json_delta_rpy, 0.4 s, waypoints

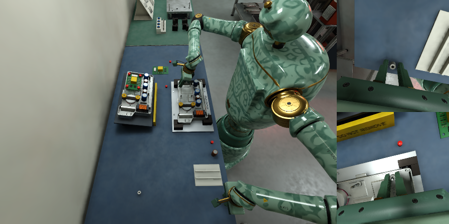R 435 -143 71, 30 0 -95, 0 -100 0, 13. L 258 503 15, 1 0 -100, 0 -100 0, 24. Base. Camera 504 557 819, 1 -55 -84, -100 0 -1

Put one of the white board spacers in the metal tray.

{"right": {"position": {"x": -0.6, "y": 0.3, "z": -0.4}, "rotation": {"roll": 0.0, "pitch": 0.1, "yaw": 0.0}, "grip": 0.25}, "left": {"position": {"x": -0.7, "y": -0.1, "z": 0.3}, "grip": 0.00}, "base": {"forward": -0.1, "left": 0.0, "turn_left": 0.0}}
